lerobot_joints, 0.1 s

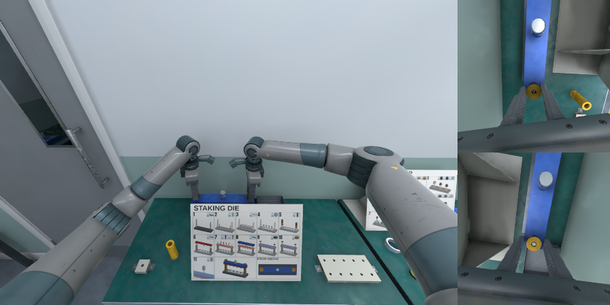R joints 85 25 -95 88 -94 83 -26, 653 -105 979, 0 0 -100, 100 0 0, 46. L joints 57 19 -46 89 54 -117 149, 658 150 982, -1 1 -100, -98 -19 1, 34. Torso joints 805. Base. Camera 147 -1 1550, 84 -1 -55, -1 -100 0
{"right_j1.pos": 85.4, "right_j2.pos": 24.8, "right_j3.pos": -95.2, "right_j4.pos": 88.3, "right_j5.pos": -94.4, "right_j6.pos": 82.8, "right_j7.pos": -25.7, "right_grip.pos": 36, "left_j1.pos": 56.6, "left_j2.pos": 19.5, "left_j3.pos": -45.5, "left_j4.pos": 88.7, "left_j5.pos": 53.7, "left_j6.pos": -116.8, "left_j7.pos": 148.6, "left_grip.pos": 26, "t1.pos": 805.2, "forward.pos": 0.0, "left.pos": 0.0, "turn_left.pos": 0.0}

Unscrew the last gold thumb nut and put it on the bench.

{"right_j1.pos": 85.4, "right_j2.pos": 24.8, "right_j3.pos": -95.2, "right_j4.pos": 88.3, "right_j5.pos": -94.4, "right_j6.pos": 82.8, "right_j7.pos": -25.7, "right_grip.pos": 36, "left_j1.pos": 57.2, "left_j2.pos": 20.0, "left_j3.pos": -46.7, "left_j4.pos": 88.7, "left_j5.pos": 54.7, "left_j6.pos": -116.0, "left_j7.pos": 149.2, "left_grip.pos": 24, "t1.pos": 805.4, "forward.pos": -0.1, "left.pos": 0.0, "turn_left.pos": 0.0}
